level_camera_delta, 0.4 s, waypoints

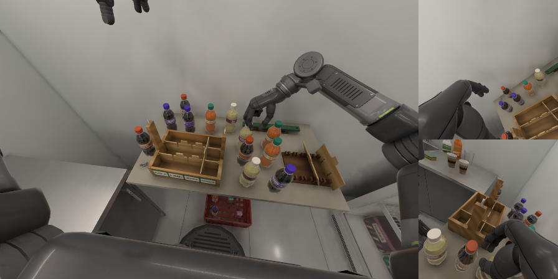R 172 362 364, -4 97 -26, -99 -1 13, 17, tips 15 31 124, 23 63 126, 6 63 125, -10 40 66, -21 39 60. L -148 42 341, 0 100 -1, -12 0 -99, 96, tips 15 12 123, 24 -105 124, 6 -106 125, -10 -40 66, -22 -39 60. Head 7 50. Camera 1483, 0 77 64, 100 0 0

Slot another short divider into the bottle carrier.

R650519469500500500500t500500500m500500500r500500499l500500499 L501500500t500500500i500500500m500500500r500500500l501500501
